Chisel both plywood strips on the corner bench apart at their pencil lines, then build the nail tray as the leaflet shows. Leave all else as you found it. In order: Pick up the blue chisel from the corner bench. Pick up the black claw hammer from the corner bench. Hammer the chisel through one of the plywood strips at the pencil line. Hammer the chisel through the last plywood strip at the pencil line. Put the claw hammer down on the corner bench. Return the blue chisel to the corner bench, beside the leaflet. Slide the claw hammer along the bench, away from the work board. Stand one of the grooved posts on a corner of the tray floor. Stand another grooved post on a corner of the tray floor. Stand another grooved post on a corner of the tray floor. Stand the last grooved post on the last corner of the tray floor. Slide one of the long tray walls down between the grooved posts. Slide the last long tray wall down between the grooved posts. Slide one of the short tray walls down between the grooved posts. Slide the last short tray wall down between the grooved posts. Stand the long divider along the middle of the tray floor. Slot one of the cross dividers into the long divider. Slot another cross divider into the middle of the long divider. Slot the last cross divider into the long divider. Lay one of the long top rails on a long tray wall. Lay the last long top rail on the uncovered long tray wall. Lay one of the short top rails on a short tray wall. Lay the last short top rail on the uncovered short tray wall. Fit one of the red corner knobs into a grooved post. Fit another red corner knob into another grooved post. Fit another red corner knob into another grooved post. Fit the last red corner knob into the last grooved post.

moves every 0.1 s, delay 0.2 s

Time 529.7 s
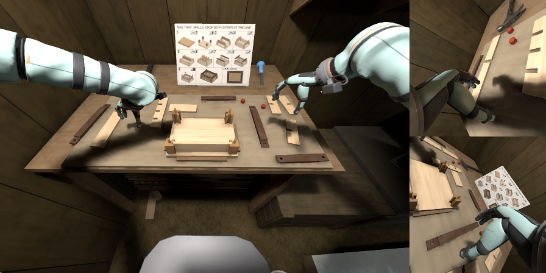C551 R564571335500600500452500587066t513500604i520579605m506578605e623552264 L427595343483598492587511453066t513500604i520421605m505421605e410517289 E501542

L459510512505484494500
L459510511505484494500
L461510511505484495500
L465509510504486496500
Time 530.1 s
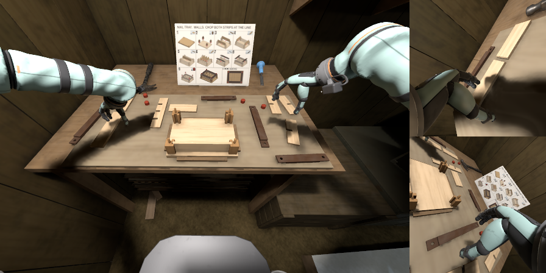C551 R564571335500600500452500587066t513500604i520579605m506578605e623552264 L408602350495600496598504480066t513500604i520421605m505421605e403523288 E501542

L475506507503490497500
L485503503503494498500
L494500501
hold
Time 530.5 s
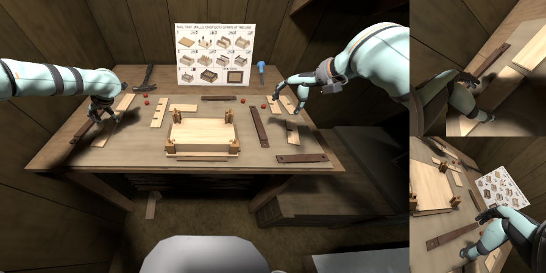C551 R564571335500600500452500587066t513500604i520579605m506578605e624552264 L399604353500600499600500493066t513500604i520421605m505421605e400527287 E501542

hold
hold
hold
hold
hold
